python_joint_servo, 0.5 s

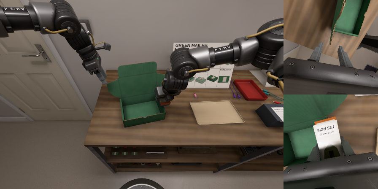R joints 101 18 -112 110 -64 -18 -13, 550 -111 125, 37 8 -93, 22 -98 0, 51. L joints 113 27 -118 88 -61 29 -102, 587 188 227, -2 -25 -97, -97 -22 7, 43. Torso joints 795. Base. Head 0 49. Camera 129 0 628, 66 0 -75, 0 -100 0
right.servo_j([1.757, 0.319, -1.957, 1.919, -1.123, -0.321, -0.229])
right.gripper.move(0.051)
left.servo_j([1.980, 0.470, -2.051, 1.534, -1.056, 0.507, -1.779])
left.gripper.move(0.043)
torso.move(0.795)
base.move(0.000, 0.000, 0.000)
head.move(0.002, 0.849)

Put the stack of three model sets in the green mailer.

right.servo_j([1.715, 0.077, -1.914, 1.785, -1.177, -0.315, -0.104])
right.gripper.move(0.041)
left.servo_j([1.980, 0.466, -2.049, 1.535, -1.057, 0.506, -1.775])
